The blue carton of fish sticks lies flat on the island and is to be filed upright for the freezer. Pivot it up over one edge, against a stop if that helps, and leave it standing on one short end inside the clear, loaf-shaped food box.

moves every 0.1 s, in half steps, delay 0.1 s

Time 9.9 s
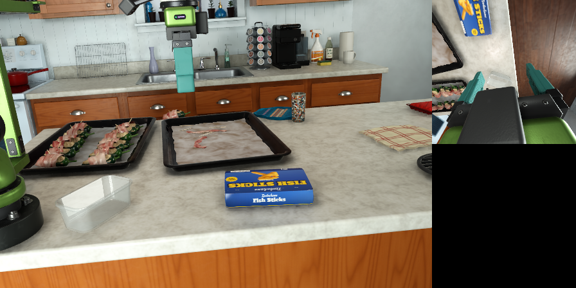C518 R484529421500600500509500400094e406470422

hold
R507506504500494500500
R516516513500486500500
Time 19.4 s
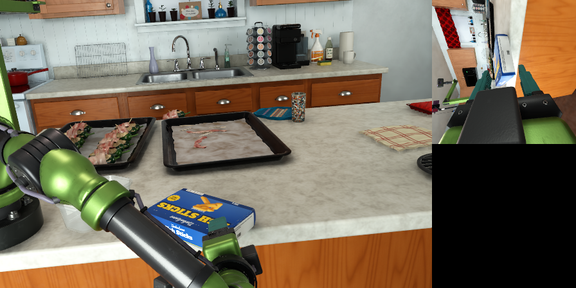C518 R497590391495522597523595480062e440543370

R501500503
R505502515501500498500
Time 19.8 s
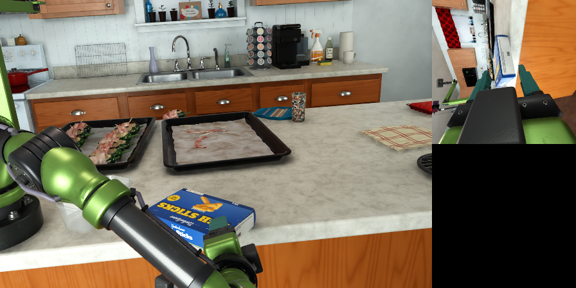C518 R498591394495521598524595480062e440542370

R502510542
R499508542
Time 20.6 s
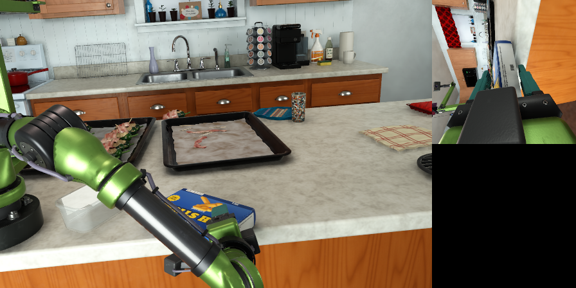C518 R498593408495521598524595481062e442536373

R496470502488490490500
R492460505483486486500
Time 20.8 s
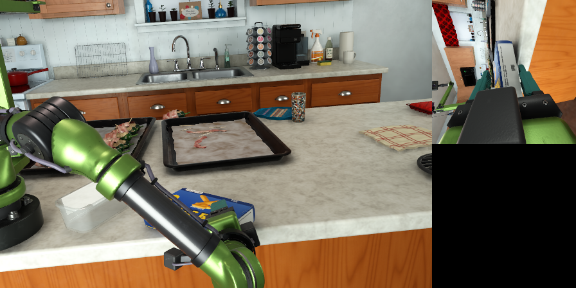C518 R498590408493524597528594479062e442533374

R490452508479484484500
R486450510476482482500
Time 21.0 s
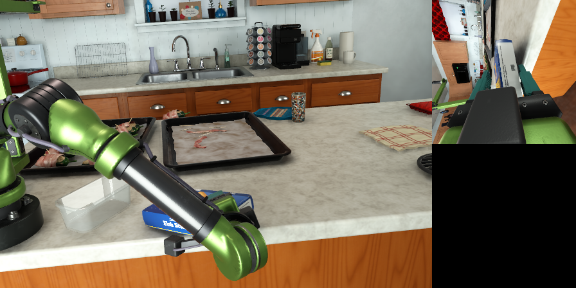C518 R497586409490531594534590474062e441527375

R484450514473482483486
R481452514472482484500
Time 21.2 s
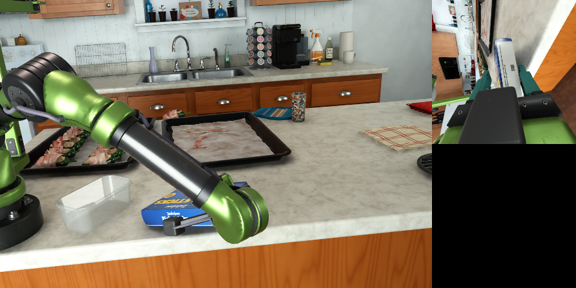C518 R495580410486541590543585468062e440519377

R478454516472484484500
R474456519472484484500
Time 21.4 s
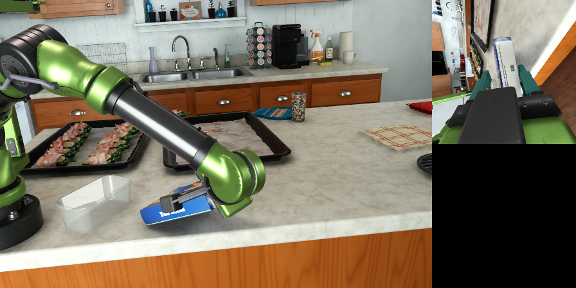C518 R493575412483552584550578462062e438509381

R473458520471484486500
R473462520471486486500
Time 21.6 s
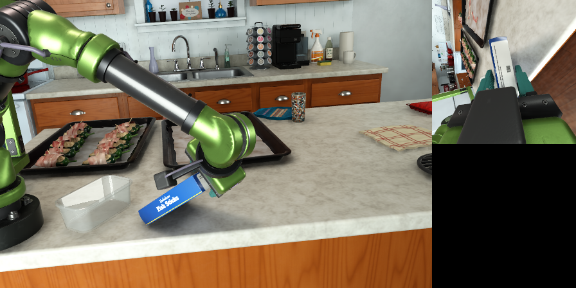C518 R490570414482562577557570457048e434500385

R471466522471488486500
R470468524468488487500
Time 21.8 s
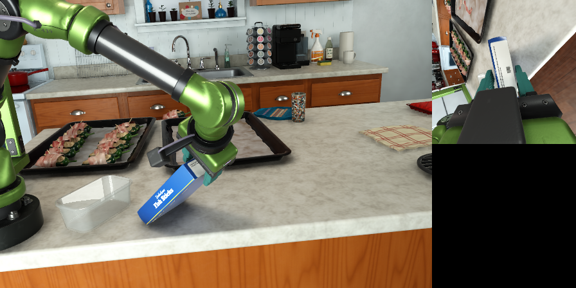C518 R487566417482571568563562453048e430492390

R469472523468488487500
R467474526468490487500
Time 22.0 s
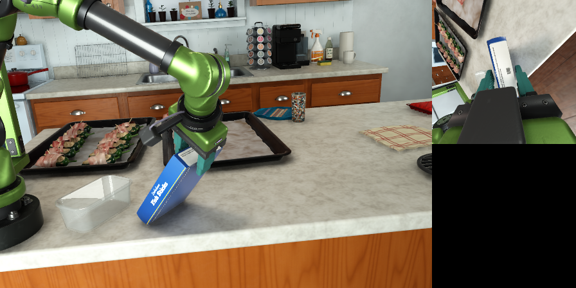C518 R483562419483580558568552449048e425485396

R463476528467492488500
R460480529467492488500
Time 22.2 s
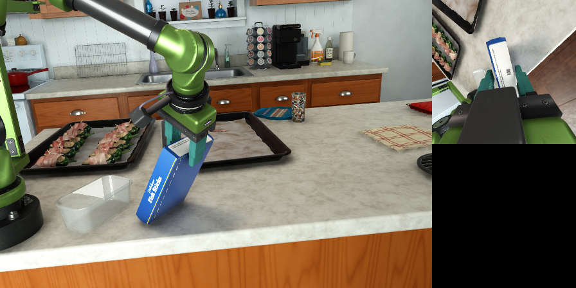C518 R479560422486587547573541445048e419479402

R459482531469492489500
R458486532468494491500
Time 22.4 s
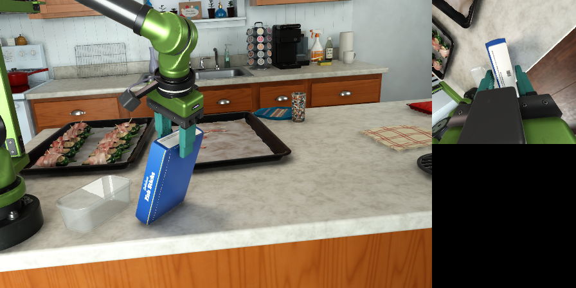C518 R475558425489593535576531443048e412474408

R461490532466496490500
R464494529469496489500
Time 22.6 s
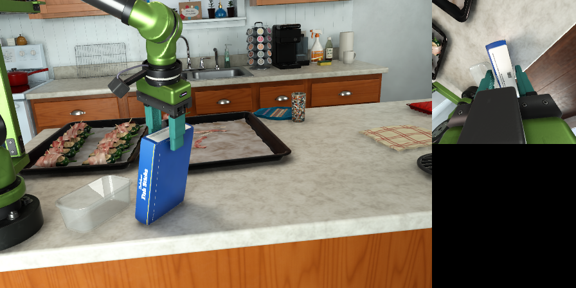C518 R470556429492597523578520441048e405470414

R468498524472496489500
R473500520477498492500
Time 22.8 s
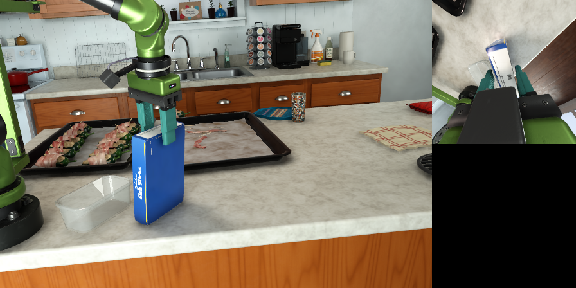C518 R466556432497599511580509440048e398468418

R480500516482500495500
R490500508
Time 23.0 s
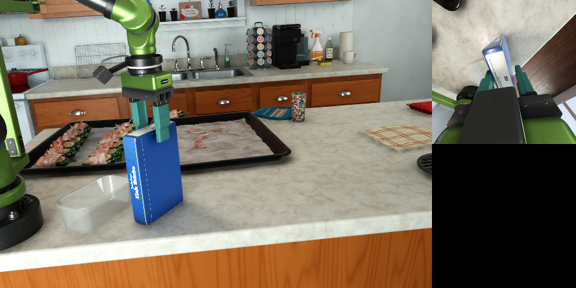C518 R463556434500600503580502440048e394467421

hold
hold
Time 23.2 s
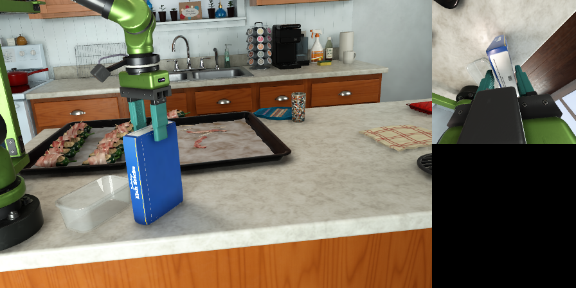C518 R463556435500600500580500440048e392467422

R500500500500500500460
R500500500500500500460
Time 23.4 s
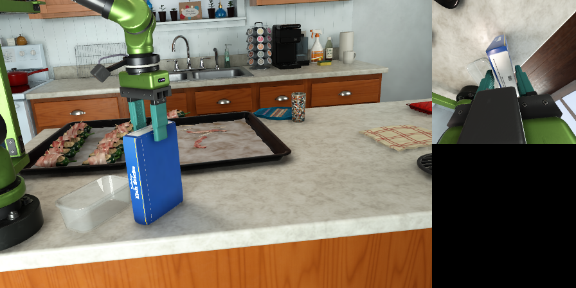C518 R463556435500600500580500440048e393467422

R500500500500500500460
hold
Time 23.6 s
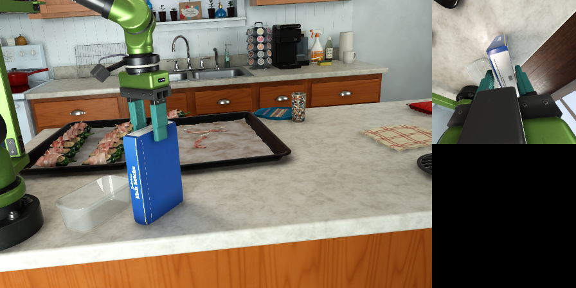C518 R463556435500600500580500440048e392467422

R500500500500500500460
R500500500500500500490
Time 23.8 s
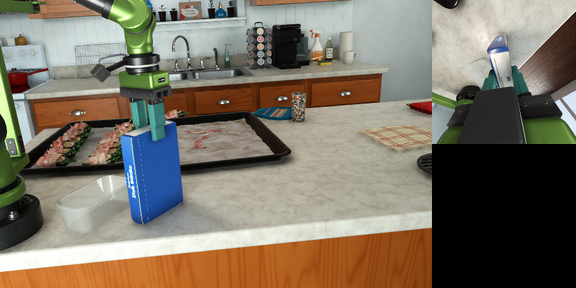C518 R463556435500600500580500440035e392467422

R500500500500500500490
R500500500500500500490
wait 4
R500486500
R497470501
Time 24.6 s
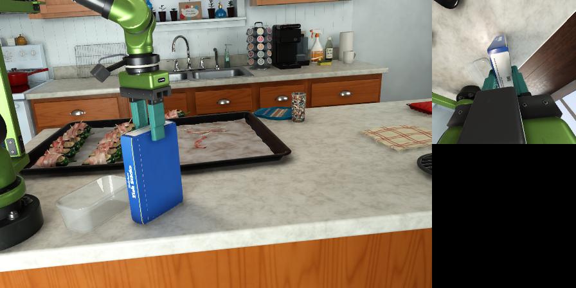C518 R463556435500600500580500440035e392467422

R491448499
R479430499500498500500
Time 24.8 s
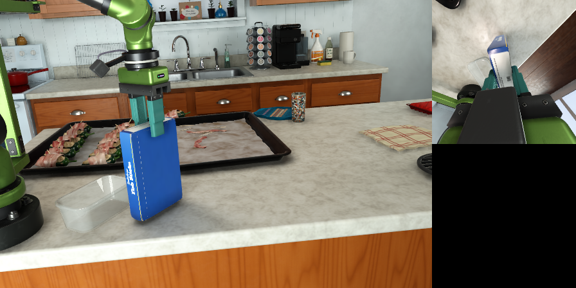C518 R462553435500600500580500440035e391467422

R463430498500494500500
R449442498500492500500
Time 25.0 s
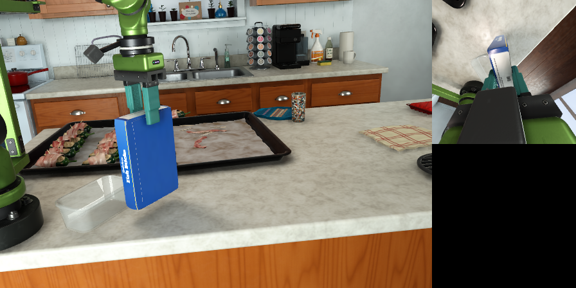C518 R460545435500600500580500441035e386466423

R433462497500492500500
R419482496498490499500
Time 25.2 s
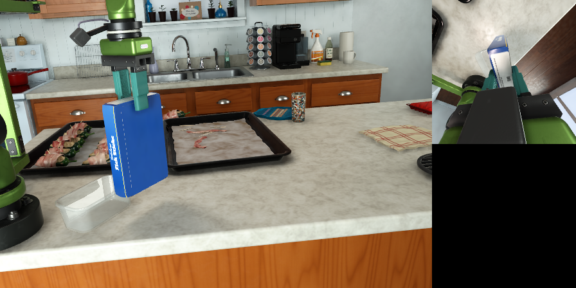C518 R454539434500600500582500443035e379466425

R414494497500490500500
R418500497500490500500
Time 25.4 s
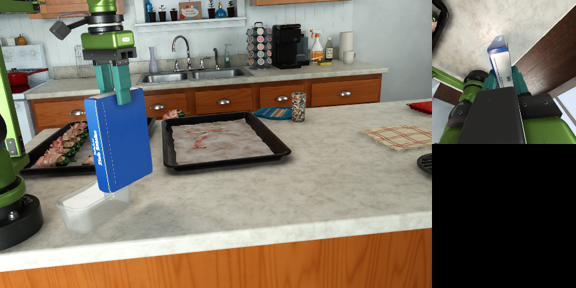C518 R446537434501600500584500446035e369467428

R437502498499492502500
R458500499499494502500
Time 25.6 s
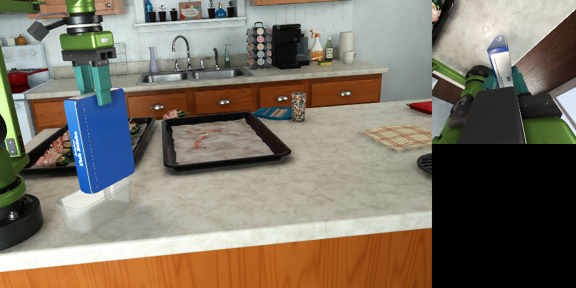C518 R436537433501600500586499449035e359470430

R478500500
hold
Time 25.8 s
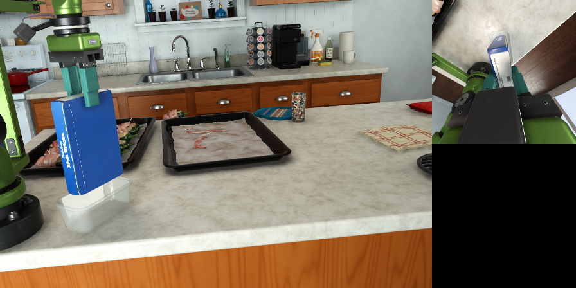C518 R431537433500600500587500451035e354472430

hold
hold
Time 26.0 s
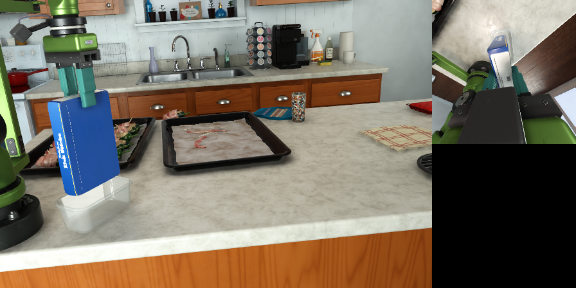C518 R431537433500600500588500452035e353472430

R498510499
R497522501500502500500
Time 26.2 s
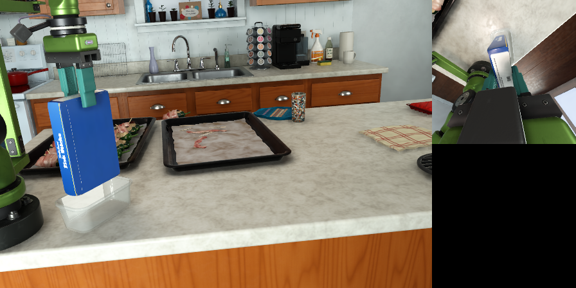C518 R431537433500600500588500452035e353472430

R497532501
R499540502
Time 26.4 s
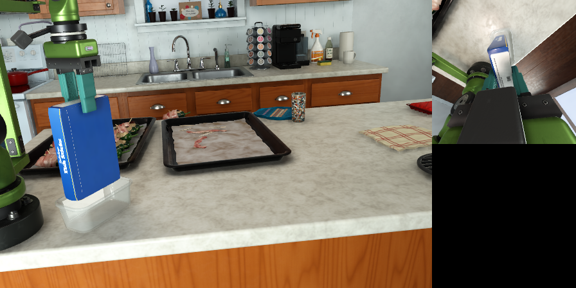C518 R430541433500600500587500451035e353472430

R500544500
R500542500
